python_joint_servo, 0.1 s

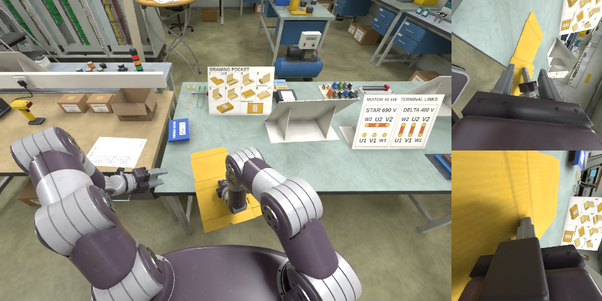R joints -29 54 43 87 7 -58 -90, 492 23 16, 76 29 -59, 55 21 81, 0. L joints 40 42 25 103 -97 -57 -78, 446 272 146, 54 -64 -55, 35 -42 84, 50. Torso joints 807. Base. Head 0 50. Camera 19 1 829, 64 0 -77, 0 -100 0
right.servo_j([-0.507, 0.945, 0.743, 1.515, 0.131, -1.007, -1.563])
right.gripper.move(0.000)
left.servo_j([0.704, 0.728, 0.436, 1.801, -1.689, -1.002, -1.361])
left.gripper.move(0.050)
torso.move(0.807)
base.move(0.000, 0.000, 0.000)
head.move(-0.002, 0.873)

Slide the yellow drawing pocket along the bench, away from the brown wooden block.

right.servo_j([-0.506, 0.949, 0.742, 1.516, 0.125, -0.991, -1.561])
left.servo_j([0.736, 0.797, 0.557, 1.816, -1.594, -1.126, -1.600])
left.gripper.move(0.053)
head.move(0.000, 0.873)
